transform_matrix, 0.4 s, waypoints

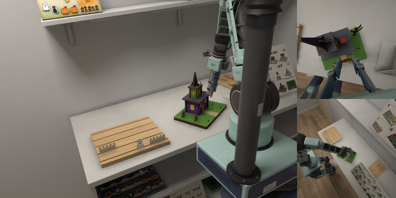R 445 -181 147, 15 8 -99, 42 -91 -1, 36. Base. Camera -417 529 650, 83 -34 -44, -42 -90 -10
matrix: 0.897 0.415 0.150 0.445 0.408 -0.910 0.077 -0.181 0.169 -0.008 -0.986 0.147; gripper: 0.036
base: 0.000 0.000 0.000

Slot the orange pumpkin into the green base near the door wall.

matrix: 0.879 0.449 0.159 0.455 0.443 -0.893 0.078 -0.197 0.177 0.002 -0.984 0.081; gripper: 0.026
